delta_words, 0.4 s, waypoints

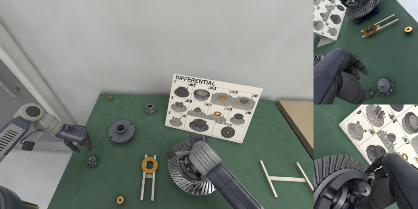R 167 613 277, 18 98 0, 7 -2 100, 33, tips 15 13 125, 15 78 125, 7 44 65, -10 43 57, -22 41 52. L -318 594 274, 2 99 -14, -99 0 -12, 18, tips 15 -24 125, 15 -70 125, 6 -43 74, -10 -40 66, -21 -39 60. Base. Camera 710, 0 74 67, 100 0 0

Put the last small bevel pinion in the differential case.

R up 95 tipaway 0 open 3t500499500i500504500m500499509r500498509l501498508 L right 0 open 1t500500500i500500500m500500500r500500500l500500500 B500500500
